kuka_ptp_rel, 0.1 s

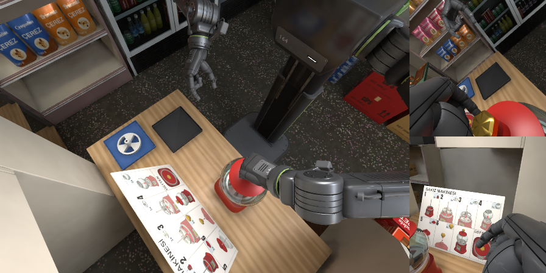R joints 70 59 -65 133 59 -57 90, 457 -74 1194, -2 65 -76, 100 3 0, 33, tips 13 8 105, 13 71 106, 5 37 63, -9 34 56, -18 33 50. L joints 105 54 -105 93 128 -63 -55, 513 187 1166, 0 0 -100, -8 100 0, 17, tips 13 -18 105, 12 -59 105, 6 -37 60, -8 -34 54, -18 -33 49. Torso joints 852. Base. Camera 682 199 1667, -25 -31 -92, -77 64 -1

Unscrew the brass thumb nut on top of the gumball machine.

R: GRIP(33.7)
L: PTP_REL {A1 0.92, A2 1.10, A3 -0.95, A4 2.14, A5 -2.23, A6 2.94, A7 5.76}
L: GRIP(2.5)
L: SET_middle({middle_x 0.0, middle_y -0.1, middle_z -1.1})
